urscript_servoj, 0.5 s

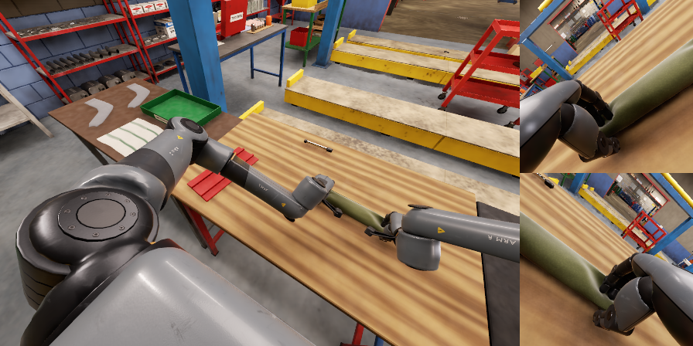R joints 88 57 -116 107 -155 51 -67, 553 -176 20, 16 -2 -99, 98 -8 16, 28, tips 17 25 123, 26 69 125, 6 69 125, -15 69 121. L joints 61 47 -97 104 8 -58 103, 576 50 21, 17 -1 -99, -98 9 -17, 28, tips 17 -24 124, 26 -69 124, 6 -69 124, -13 -40 67. Torso joints 751. Base. Camera 114 41 623, 56 34 -76, 52 -85 0
servoj([1.5352, 0.9947, -2.0241, 1.8724, -2.7011, 0.8830, -1.1637]) # right
rq_move(182) # right
set_thumb([0.017, 0.025, 0.123]) # right
set_index([0.026, 0.069, 0.125]) # right
set_middle([0.006, 0.069, 0.125]) # right
set_ring([-0.015, 0.069, 0.121]) # right
servoj([1.0607, 0.8214, -1.6863, 1.8182, 0.1435, -1.0174, 1.7933]) # left
rq_move(180) # left
set_thumb([0.017, -0.024, 0.124]) # left
set_index([0.026, -0.069, 0.124]) # left
set_middle([0.006, -0.069, 0.124]) # left
set_ring([-0.013, -0.040, 0.067]) # left
set_torso([0.751])
set_base([0.000, 0.000, 0.0000])

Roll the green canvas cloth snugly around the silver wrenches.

servoj([1.4957, 0.9892, -2.0071, 1.8851, -2.8226, 0.9391, -1.0934]) # right
rq_move(221) # right
set_thumb([0.017, 0.031, 0.123]) # right
set_index([0.025, 0.060, 0.125]) # right
set_middle([0.006, 0.059, 0.125]) # right
set_ring([-0.014, 0.060, 0.121]) # right
servoj([1.0278, 0.8085, -1.6862, 1.7840, 0.0292, -1.0148, 1.8442]) # left
rq_move(222) # left
set_thumb([0.017, -0.033, 0.124]) # left
set_index([0.024, -0.061, 0.125]) # left
set_middle([0.006, -0.060, 0.125]) # left
